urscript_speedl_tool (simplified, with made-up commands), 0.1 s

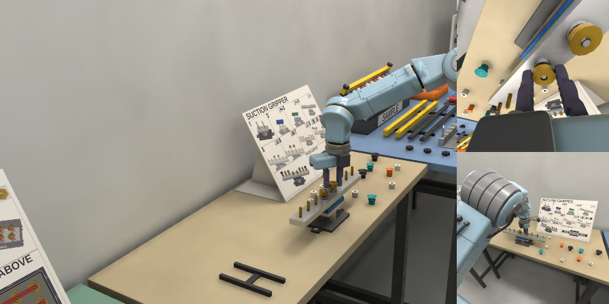R 275 607 1390, 0 100 0, -96 0 -28, 27. Base. Camera 715, -2 34 94, 100 5 0

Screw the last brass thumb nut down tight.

speedl(in_tool([0.025, 0.005, 0.000, -0.04, -0.05, 1.86]), a=5)
rq_move(255)
set_base([0.000, 0.000, 0.00])
